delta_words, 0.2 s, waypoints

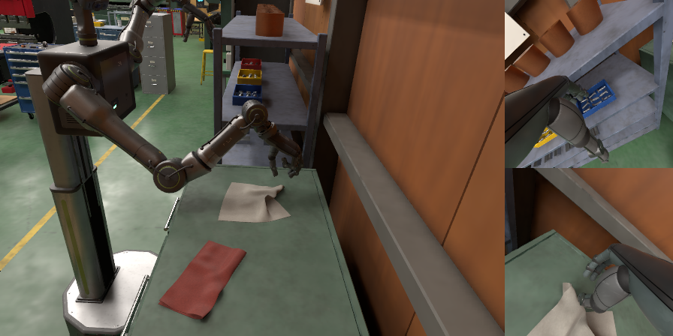R 133 545 1009, 0 100 0, 100 0 7, 35, tips 18 29 148, 28 82 150, 8 82 149, -11 48 78, -26 46 71. L -247 210 1700, 0 100 0, -100 0 2, 114, tips 18 13 147, 25 -124 148, 5 -125 149, -15 -125 145, -33 -123 122. Camera 1707, 2 47 88, 100 -5 0

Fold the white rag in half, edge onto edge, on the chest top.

R left 1 down 7 away 4 cw 7 close 3t500502500i500499500m500498500r500500500l500500500 L right 0 tipaway 0t500500500
